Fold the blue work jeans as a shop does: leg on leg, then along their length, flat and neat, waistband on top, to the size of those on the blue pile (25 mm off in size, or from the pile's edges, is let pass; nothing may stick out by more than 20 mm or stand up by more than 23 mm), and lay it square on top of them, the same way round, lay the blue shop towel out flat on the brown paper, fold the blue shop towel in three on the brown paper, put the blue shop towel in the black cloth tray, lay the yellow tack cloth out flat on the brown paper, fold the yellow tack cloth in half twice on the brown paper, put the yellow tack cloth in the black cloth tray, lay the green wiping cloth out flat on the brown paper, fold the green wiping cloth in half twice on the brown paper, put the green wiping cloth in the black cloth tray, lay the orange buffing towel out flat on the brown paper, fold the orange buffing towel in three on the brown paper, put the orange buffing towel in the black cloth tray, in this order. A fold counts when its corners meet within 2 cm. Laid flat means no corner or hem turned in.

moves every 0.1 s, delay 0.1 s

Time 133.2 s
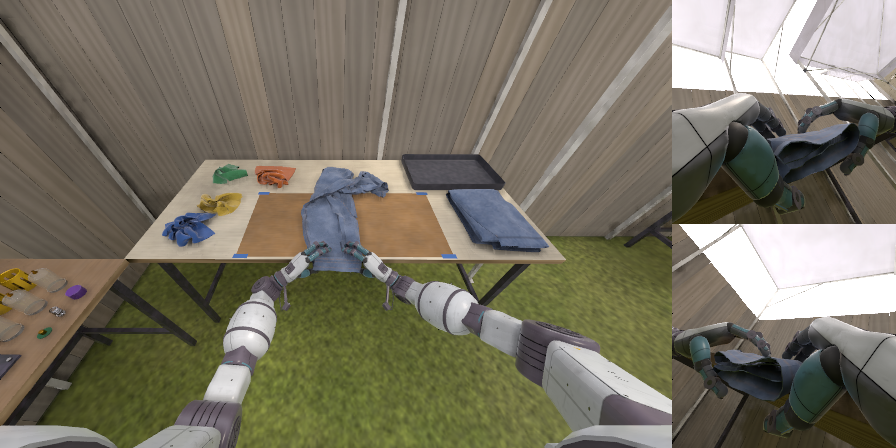C545 R513692391423534554472406519090t521503653i530613654m506613654e610631285 L485691391577534554472594481090t521498653i530387655m506387654e432660257 E500545

hold
hold
R500501500 L500501501
R500502499 L500501500
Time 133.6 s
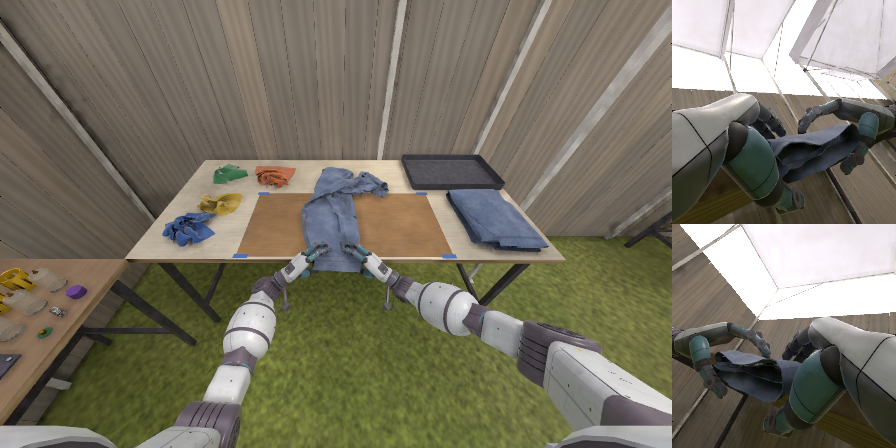C545 R513691391423534555472406519090t521503653i530613654m506613654e610631285 L485691391577534554472594481090t521498653i530387655m506387654e432660257 E500545

hold
R500500500
L500500500
hold
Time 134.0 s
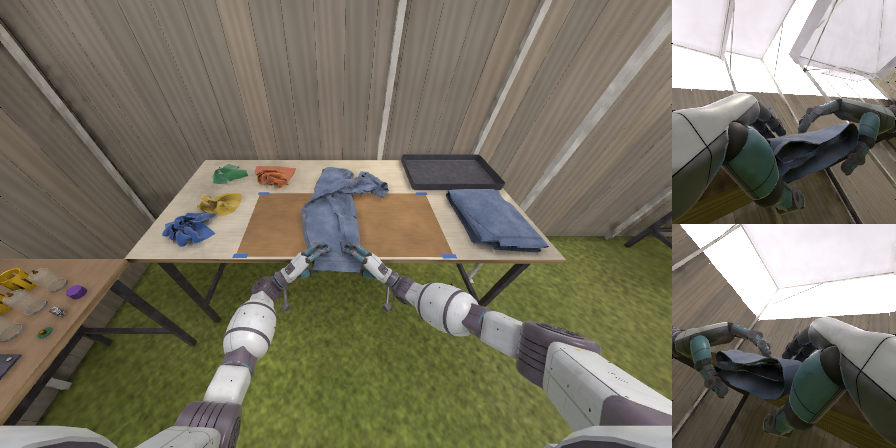C545 R513692391423534555472406519090t521503653i530613654m506613654e610631285 L485691391577534554472594481090t521498653i530387655m506387654e432660257 E500545

R500498500 L500498500
R500492500 L500492500
R501488500 L500488500
R500487499 L500488500
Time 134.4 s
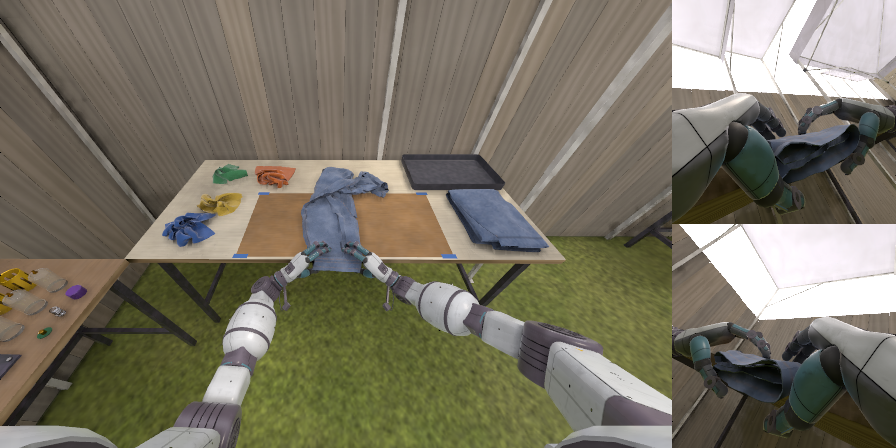C545 R513690391423534555472406519090t521503653i530613654m506613654e611630285 L485690391577534554472594480090t521498653i530387655m506387654e432660256 E500545

R500490497 L500490497
R500493494 L500493494
R500495490500500500500e509496495 L500496491t500499500
R500496489 L500496490
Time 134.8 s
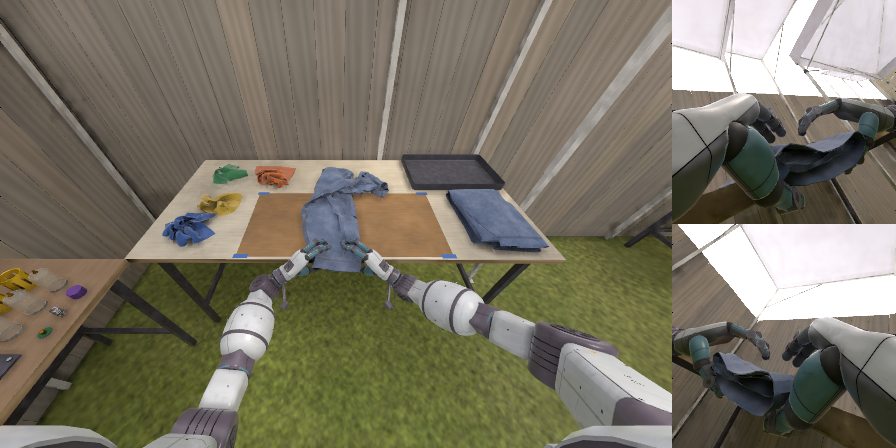C545 R513686390423534555472406519090t521503653i530613654m506613654e615629283 L485686390577534554472594480090t521498653i530387655m506387654e431661253 E500545

R500495492 L500494491
R500494495 L500493495
R500491499 L500492499
R500490500 L500492499
